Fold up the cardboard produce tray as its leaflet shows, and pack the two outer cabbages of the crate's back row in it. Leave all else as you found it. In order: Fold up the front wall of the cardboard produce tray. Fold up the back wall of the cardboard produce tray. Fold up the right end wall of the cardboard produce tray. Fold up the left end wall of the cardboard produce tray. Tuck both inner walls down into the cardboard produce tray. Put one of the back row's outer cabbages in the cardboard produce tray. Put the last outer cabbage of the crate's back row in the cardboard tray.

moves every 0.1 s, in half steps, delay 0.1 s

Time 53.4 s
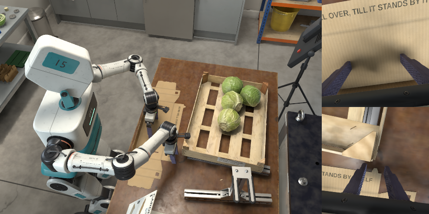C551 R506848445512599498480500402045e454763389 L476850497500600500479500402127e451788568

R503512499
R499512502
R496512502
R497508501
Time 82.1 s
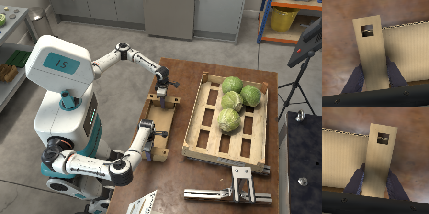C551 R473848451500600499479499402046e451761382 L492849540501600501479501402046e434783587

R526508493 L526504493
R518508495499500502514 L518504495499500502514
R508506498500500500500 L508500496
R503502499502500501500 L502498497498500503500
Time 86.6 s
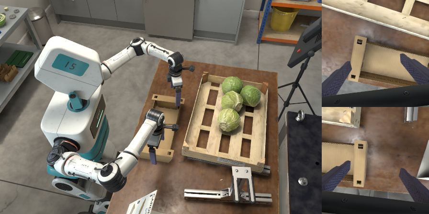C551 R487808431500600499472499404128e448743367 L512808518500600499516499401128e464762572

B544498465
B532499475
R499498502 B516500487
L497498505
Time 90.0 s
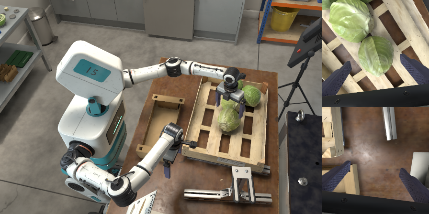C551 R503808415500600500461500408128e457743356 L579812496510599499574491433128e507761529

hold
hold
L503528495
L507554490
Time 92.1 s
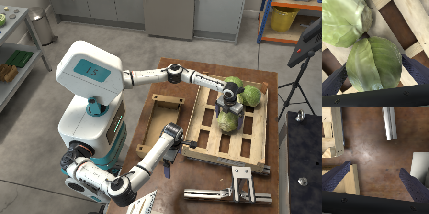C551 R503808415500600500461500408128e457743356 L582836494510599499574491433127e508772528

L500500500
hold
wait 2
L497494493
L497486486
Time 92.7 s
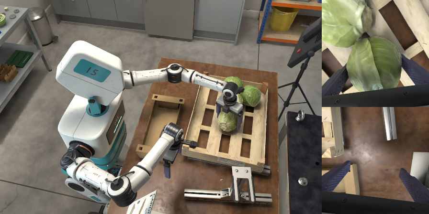C551 R503808415500600500461500408128e457743356 L582836494511599499574491433119e508772528

L494474477
L494458477
L497428483
L497404491
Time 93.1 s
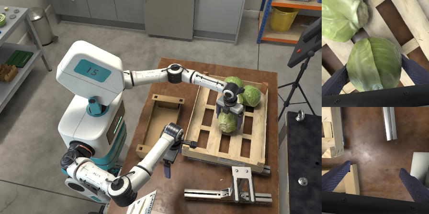C551 R503808415500600500461500408128e457743356 L581832490510599499574492433119e508770526

L488394492
L474400492
L446420488499504502500e490464537
L418444486501506503500e483478561
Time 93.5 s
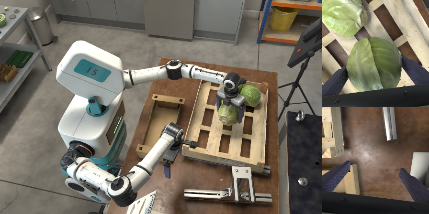C551 R503808415500600500461500408128e457743356 L578811488510599499574491433119e507761525

L401470487502508504500e483492565
L395486488501510506500
L394494487500510507500
L392498486500508507500
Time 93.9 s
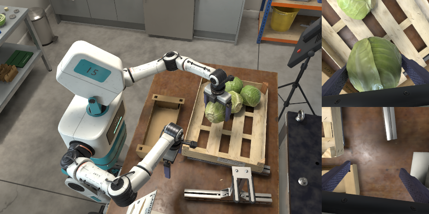C551 R503808415500600500461500408128e457743356 L558804485509600499570493429119e504758539

L393500484501508506500
L393500484499510504500e484492535
L392500486501510506500e483478529
L394498487501508506500e487482520
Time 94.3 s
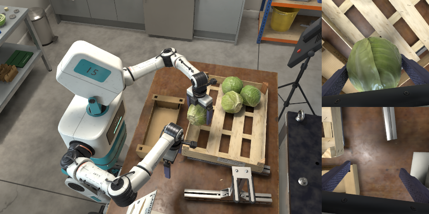C551 R503808415499600500461500408128e457743356 L535804482507600499565495424119e500759548

L395500485501508506500e492492512
L393500484500508507500e496494507
L393500484500508507500e498492499
L393500484501510506500e503492492
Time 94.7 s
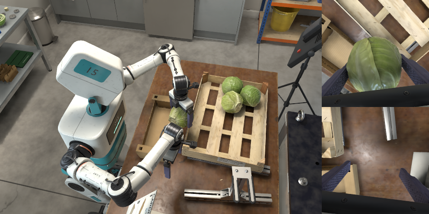C551 R503808415500600500461500408128e457743356 L512805479504600500560498420119e498756551

L393508484501510506500e506490484
L400518484499510504500
L428538488499506504500
L461554493
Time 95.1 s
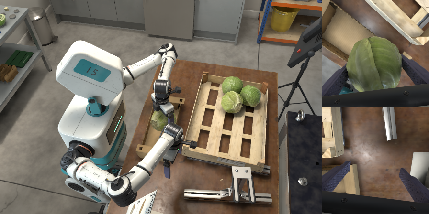C551 R503808415500600500461500408128e457743356 L490808476502600500554499416119e499754548

L483538496
hold
hold
hold
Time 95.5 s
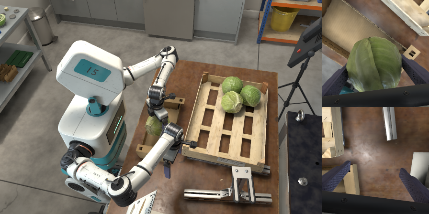C551 R503808415500600500461500408128e457743356 L484816475500600500554500416119e500758547

L500534500
L500570500500502500500
L499578502
L499566502
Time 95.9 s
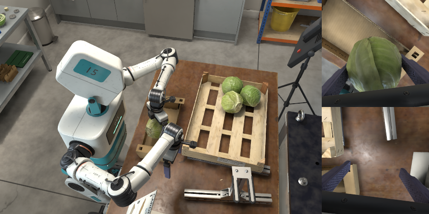C551 R503808415500600500461500408128e457743356 L484824475500600500553500415119e501762548

L500552500
L500538500
L500524500
L498514499
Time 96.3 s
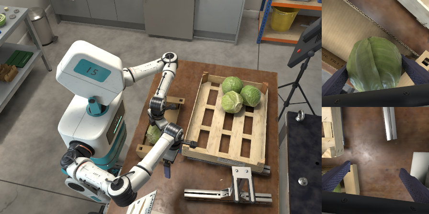C551 R503808415500600500461500408128e457743356 L485837475500600500553500415119e501769548

L500506500
L500506500500500500515
hold
hold
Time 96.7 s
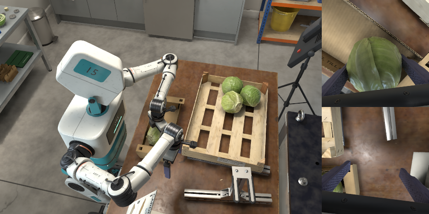C551 R503808415500600500461500408128e457743356 L485840475500600500553500415119e501771548

hold
hold
hold
hold
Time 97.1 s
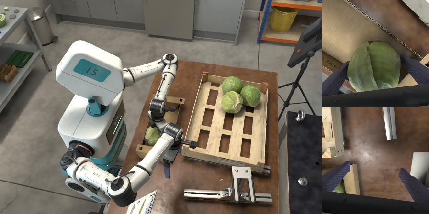C551 R502808415500600500461500408128e457743356 L485840475500600500553500415128e501771548

hold
hold
L499462502e498472499
L499424502
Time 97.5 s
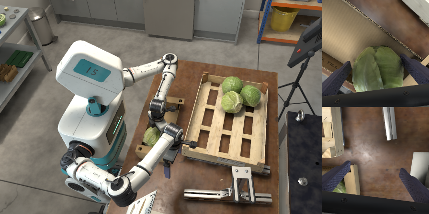C551 R503808415500600500461500408128e457743356 L485840475500600500553500415128e501771548

L503404502
L510402507500498500500
L526412519498492499500
L544430534499484497500
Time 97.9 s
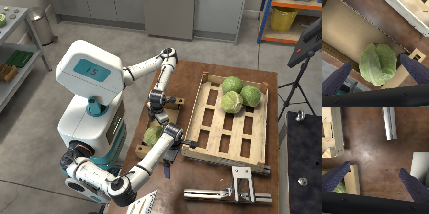C551 R503808415500600500461500408128e457743356 L486821476501600500554499416128e500761549

L563454549499476494500
L577474558498470492500
L582486564497468491500
L584492565497470491500
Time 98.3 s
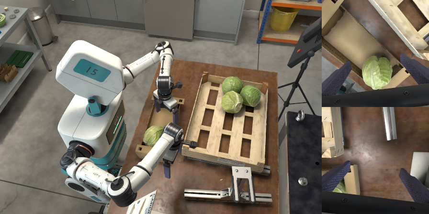C551 R503808415500600500461500408128e457743356 L501809487505600498569495428128e491760563

L584494565498470492500
L584494565498468492500
L584492565497468491500
L585492567498470489500
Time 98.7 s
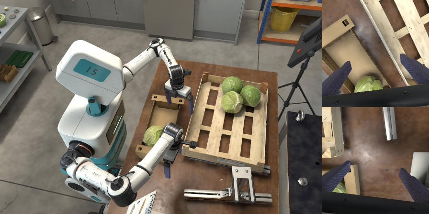C551 R503808415500600500461500408128e457743356 L517808500511599497582490444128e485762570

L585492567499470490500e482500517
L584492565498470492500
L584492565497470491500
L584494565498470489500
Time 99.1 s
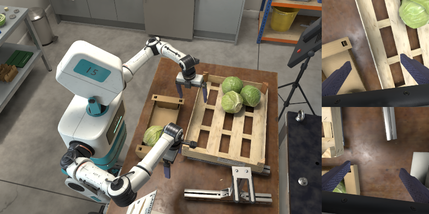C551 R503808415500600500461500408128e457743356 L535806515517599498592484465128e481763574

L584492565498470489500
L584492565498470489500
L587492565498468489500
L587492565497468491500e514492486
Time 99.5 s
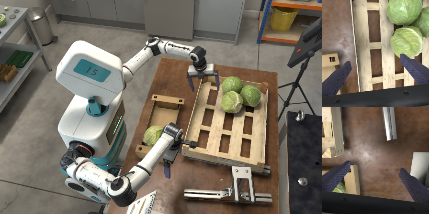C551 R503808415500600500461500408128e457743356 L553804530524597501596477487128e481764574

L584492565498470492500e518488481
L584492565499470490500
L583496563498468489500
L583504560498468489500
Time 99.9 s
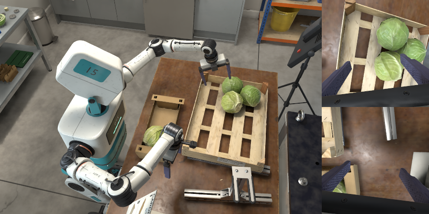C551 R502808415500600500461500408128e457743356 L571803545528596505595471511128e486762569

L575526550499478490500
L567548537500488493500
L549558523501494496500
L533558508
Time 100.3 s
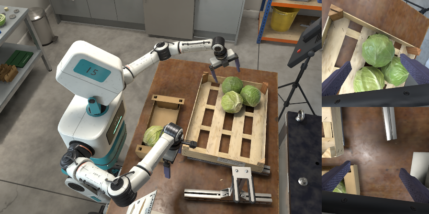C551 R503808415500600500461500408128e457743356 L587808557532594508590467527128e493763561

L517538499
hold
L501500498501500498500
hold
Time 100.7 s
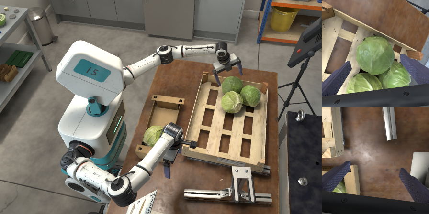C551 R503808415500600500461500408128e457743356 L591816558533594508590466528128e495766559

L500502500502502501500
L504512505504514501500
L509522508509526501500
L512532511511530502500
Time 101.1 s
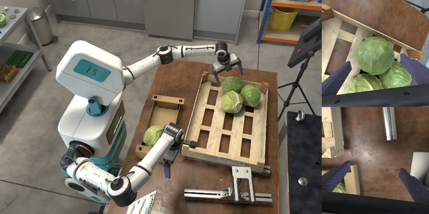C551 R502808415500600500461500408128e457743356 L591817559533594509591466523128e495766559

L514536507511528502500
L513536506506520502500
L511530505504510501500
L508520503503504499500
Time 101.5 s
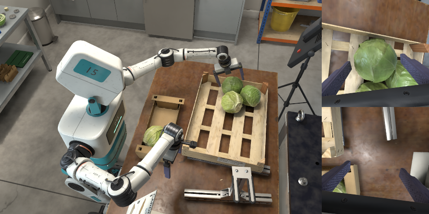C551 R503808415500600500461500408128e457743356 L594825561533594509594467503128e497769556

L504512501
hold
hold
L500500500
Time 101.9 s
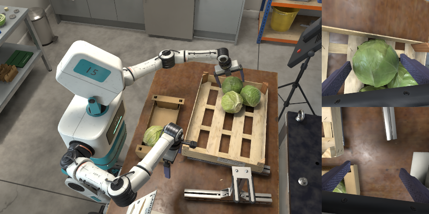C551 R503808415500600500461500408128e457743356 L595828561533594509594466500128e498771555

hold
L500502500
L503506499
L503508499
L503510499
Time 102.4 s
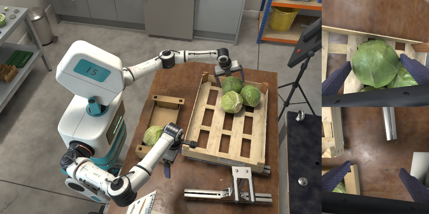C551 R503808415500600500461500408128e457743356 L595829561534594509594466501128e498771555

L504510501
L504510501
L504510501
L504510501
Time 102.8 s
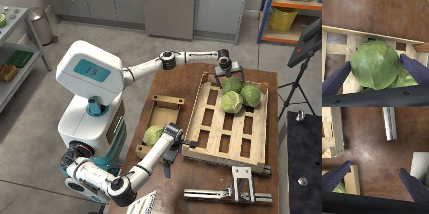C551 R503808415500600500461500408128e457743356 L596831561533594509594467501128e499772554

L504512501
L506516502500500500500
L506520502
L502504501
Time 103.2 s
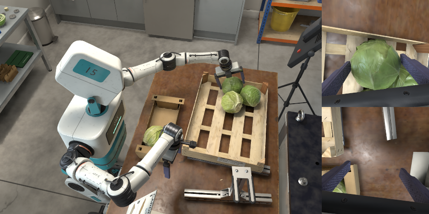C551 R502808415500600500461500408128e457743356 L596832561533594509594467501128e499772552

hold
L500498500
hold
hold
hold
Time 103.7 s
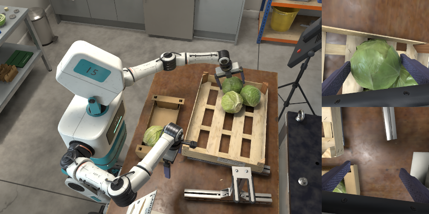C551 R503808415500600500461500408128e457743356 L597832561533594509594467501128e499772552

hold
L500500500500500500490
L500500500500500500490
L500500500500500500490
hold
L500500500500500500490
L500500500500500500490
L500500500500500500490
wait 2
L500498500
L498494499
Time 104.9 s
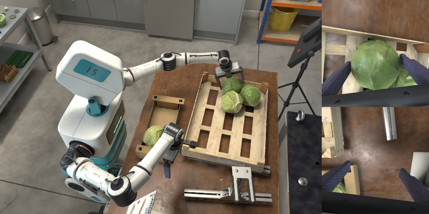C551 R503808415500600500461500408128e457743356 L597832561533594509594467500125e499772552

L497494501
L496492502
L496490502
L497490501
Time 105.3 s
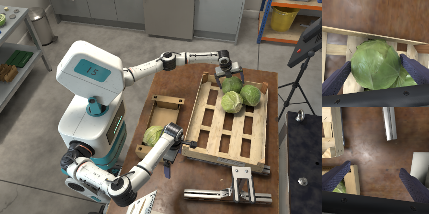C551 R503808415500600500461500408128e457743356 L596832562532594510595468501125e499772553

L498488499
hold
L500488500
L498488499
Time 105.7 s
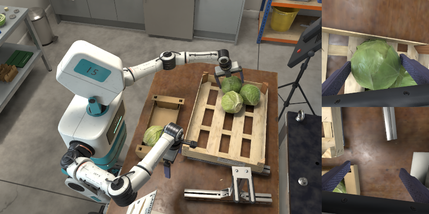C551 R503808415500600500461500408128e457743356 L595832562532594510595468501125e498772554

L497488501
L496488502
L495486504
L495484504
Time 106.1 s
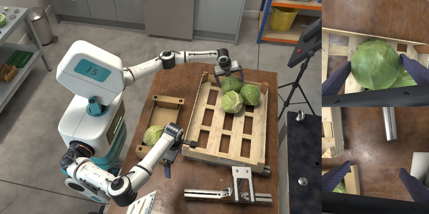C551 R503808415500600500461500408128e457743356 L595830563533594509594467500126e498772555

L495478504
L493472503
L494478501
L497488501498500499500
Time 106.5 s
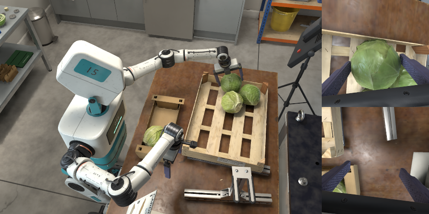C551 R503808415500600500461500408128e457743356 L594827564533594509594467500126e497770556

L500494500
hold
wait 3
L499492497
hold
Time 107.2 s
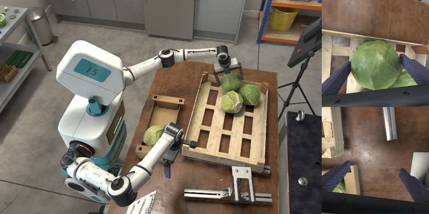C551 R503808415500600500461500408128e457743356 L594827564533594509594467501126e497770556

hold
hold
L493464503
L488434507
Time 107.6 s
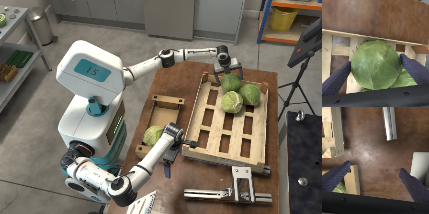C551 R503808415500600500461500408128e457743356 L594826563532594509595467501126e497770556

L485412512499500497500
L482408512
L472408506
L460414495500502500500
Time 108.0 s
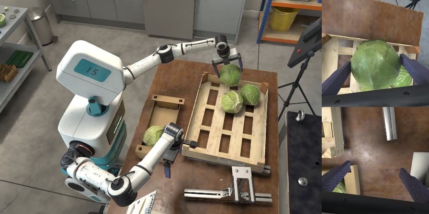C551 R503808415500600500461500408128e457743356 L590808566533594509594467501126e495764558

L443432481501512503500e466478540
L427454468502524508500e464488543
L418478460501528510500e459500547
L417492452501528510500
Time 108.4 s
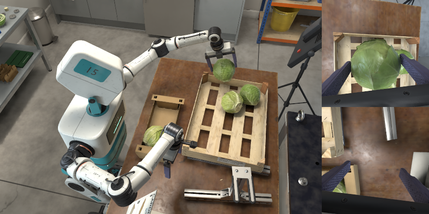C551 R503808415499600500461500408128e457743356 L577796561530595506595470489126e489760566

L413500449502528511500
L413500449501528510500
L413500449501526510500
L413500449501526510500
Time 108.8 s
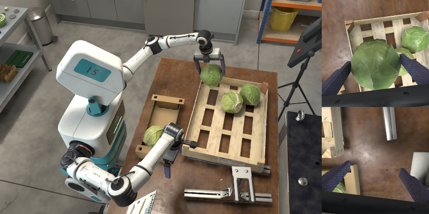C551 R503808415499600500461500408128e457743356 L556797549524597502592478467126e478763576

L413502449501526510500
L415502451502526511500
L415502451502526511500
L413502449501526510500
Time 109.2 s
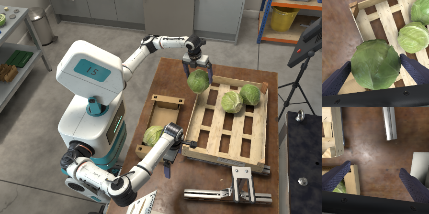C551 R503808415500600500461500408128e457743356 L541797540519598500586484451126e474764579

L412502451501526510500
L412500451502528511500
L415500451501528513500
L415500451501526513500
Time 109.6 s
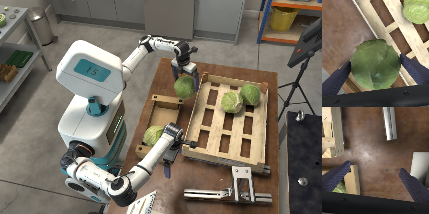C551 R503808415500600500461500408128e457743356 L522799529512599499575491434126e471765582

L414502452502526511500
L414504452502528511500e504492498
L419510456502528511500e505488496
L428520459501522510500
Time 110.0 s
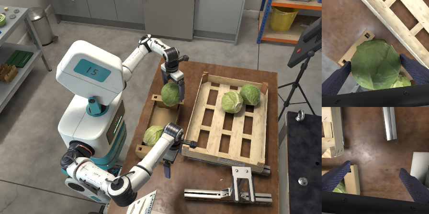C551 R503808415500600500461500408128e457743356 L504800519505600500560497420126e471764581

L451540472500514507500
L476552486
L492534494
L497508498
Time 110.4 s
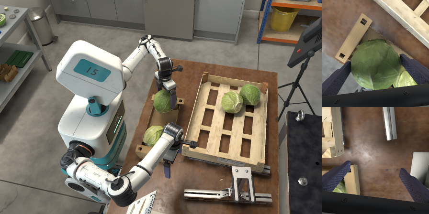C551 R503808415500600500461500408128e457743356 L495810514501600500553499415126e471765581

hold
L498494499499500502500
L498500499
L495528497
L492558494
